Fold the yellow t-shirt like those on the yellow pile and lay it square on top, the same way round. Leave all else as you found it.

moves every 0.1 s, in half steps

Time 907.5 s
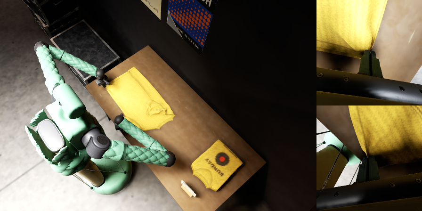C564 R407999458500600500598500522003e502987377 L353999571500600499419499441002e248926589

R511446506500496500500 L506470499
R512446504500494500500e521466519 L507472501
R515448510500492500500 L509474502
R518450512500492500500 L508474503
R520454513500490500500 L508476503
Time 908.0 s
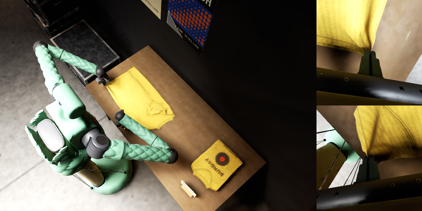C564 R411999461500600500596500527003e507979380 L355999573500600499419499441002e247924589

R521452512500490500500 L510476503
R521454512500490500500 L512478504
R521454512500490500500 L511478506
R520462511500492500500 L509482505
R513474506500494500500 L506488502
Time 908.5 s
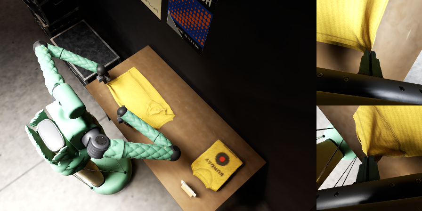C564 R416999465500600500594500535003e511971383 L358999574500600498419499441002e247924589

R506484502
L501496498
hold
hold
hold
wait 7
